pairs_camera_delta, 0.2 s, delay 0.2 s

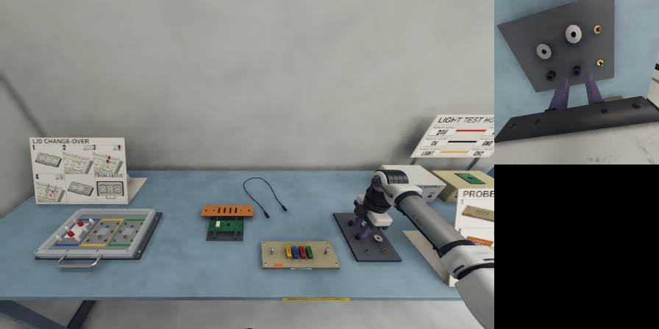R 405 231 624, 0 82 57, 1 57 -82, 30. Base. Camera 609, 0 -82 -57

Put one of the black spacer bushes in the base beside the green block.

position x=+0 y=+2 z=+1 rotation rx=+0.0 ry=+0.1 rz=-0.1
